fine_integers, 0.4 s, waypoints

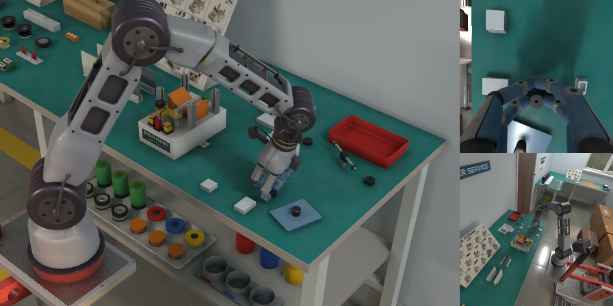R 697 -281 19, -2 25 -97, 100 8 0, 0, tips 18 -7 143, 18 3 142, -18 17 145, -18 -17 145. Base. Camera -389 -1053 1100, 62 51 -59, 64 -76 2
69682,-28063,1916,-19932,-21631,-2566,0,1838,-722,14327,1842,300,14161,-1842,1706,14533,-1842,-1722,14547,0,0,0

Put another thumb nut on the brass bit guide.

69609,-27737,4288,-19628,-21865,-2528,0,1838,639,13590,1842,-1496,13133,-1842,-1209,13074,-1842,1210,13078,1,-6,-4
